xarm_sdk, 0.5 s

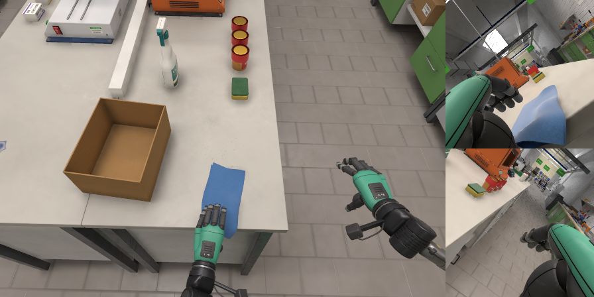R 468 -197 152, 41 6 -91, 90 13 41, 96, tips 15 -12 123, 21 106 124, 4 106 125, -12 107 122, -28 104 102. L 399 138 26, 71 -10 -69, -68 12 -72, 69, tips 15 -5 125, 21 -89 125, 4 -89 125, -13 -90 122, -27 -91 108. Camera 142 138 832, 54 -1 -84, 2 -100 2
right.set_servo_cartesian([467.7, -197.3, 152.0, 155.7, -0.4, 98.2])
right.set_gripper_position(850)
right.move_thumb(15.0, -12.3, 122.8)
right.move_index(21.3, 105.8, 124.2)
right.move_middle(3.6, 106.3, 124.8)
right.move_ring(-12.4, 107.1, 121.7)
right.move_little(-28.3, 104.5, 102.2)
left.set_servo_cartesian([399.2, 138.3, 26.2, -133.8, 0.8, -98.9])
left.set_gripper_position(615)
left.move_thumb(15.2, -4.6, 124.8)
left.move_index(21.0, -88.9, 125.2)
left.move_middle(4.1, -89.3, 125.3)
left.move_ring(-12.5, -89.8, 121.7)
left.move_little(-27.2, -91.1, 108.5)

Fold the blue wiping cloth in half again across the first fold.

right.set_servo_cartesian([467.7, -197.3, 151.9, 155.7, -0.4, 98.2])
right.move_thumb(15.1, -12.0, 122.6)
right.move_index(21.5, 105.1, 124.8)
right.move_middle(3.6, 106.5, 124.7)
right.move_ring(-12.3, 106.5, 121.6)
right.move_little(-28.5, 105.0, 102.2)
left.set_servo_cartesian([393.3, 139.0, 22.0, -133.8, 0.8, -98.9])
left.set_gripper_position(494)
left.move_thumb(15.3, -9.5, 124.8)
left.move_index(21.0, -78.9, 125.2)
left.move_middle(4.1, -80.3, 125.3)
left.move_ring(-12.5, -80.7, 121.6)
left.move_little(-27.1, -80.7, 109.4)
